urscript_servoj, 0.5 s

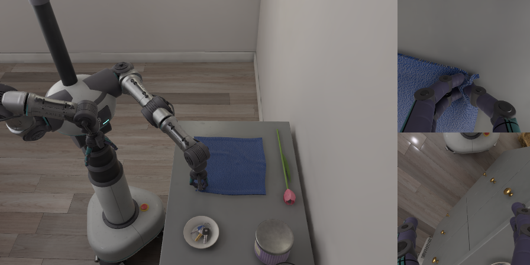R joints 156 18 46 111 -32 -67 -36, 268 -74 181, 0 0 -100, 0 100 0, 83, tips 0 -50 96, 8 49 97, -8 49 97. L joints 94 -9 -23 17 23 -80 51, 476 142 14, -2 3 -100, -66 -76 -1, 0, tips 0 5 96, 8 -5 97, -8 -5 98. Torso joints 251. Camera 1026 -302 1009, -54 44 -72, 67 74 -4
servoj([2.7159, 0.3081, 0.8063, 1.9307, -0.5598, -1.1732, -0.6216]) # right
rq_move(0) # right
set_thumb([0.000, -0.050, 0.096]) # right
set_index([0.008, 0.049, 0.097]) # right
set_middle([-0.008, 0.049, 0.097]) # right
servoj([1.6449, -0.1582, -0.4059, 0.2979, 0.4006, -1.3929, 0.8980]) # left
rq_move(255) # left
set_thumb([0.000, 0.005, 0.096]) # left
set_index([0.008, -0.005, 0.097]) # left
set_middle([-0.008, -0.005, 0.098]) # left
set_torso([0.251])

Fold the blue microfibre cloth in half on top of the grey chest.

servoj([2.0657, -0.1803, -0.2906, 1.0487, 0.4990, -1.0097, 0.6159]) # left
set_thumb([0.000, -0.026, 0.068]) # left
set_index([0.008, 0.021, 0.078]) # left
set_middle([-0.008, 0.024, 0.078]) # left
